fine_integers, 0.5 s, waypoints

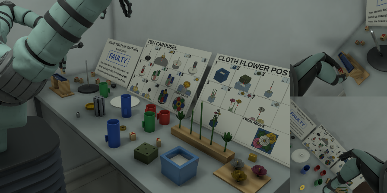R 452 -66 432, 0 0 -100, 100 0 0, 81, tips 13 -10 103, 18 89 104, 3 89 105. L 395 365 146, -1 0 -100, 4 -100 0, 7, tips 13 -25 104, 13 -51 105, 5 -38 53. Base. Camera -44 -880 530, 56 73 -39, 79 -61 -1
45227,-6648,43195,22205,22214,1,8060,1261,-1026,10333,1783,8898,10428,339,8946,10526,39479,36523,14633,31390,585,-85,714,1291,-2486,10414,1336,-5125,10485,515,-3796,5296,0,0,0

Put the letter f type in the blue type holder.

45243,-6634,43189,22208,22213,7,8060,1259,-1023,10334,1785,8896,10429,338,8944,10527,39764,38167,14801,29773,-9898,-56,0,1389,-3403,10147,1501,-4227,10186,510,-3745,5359,-2,-4,0
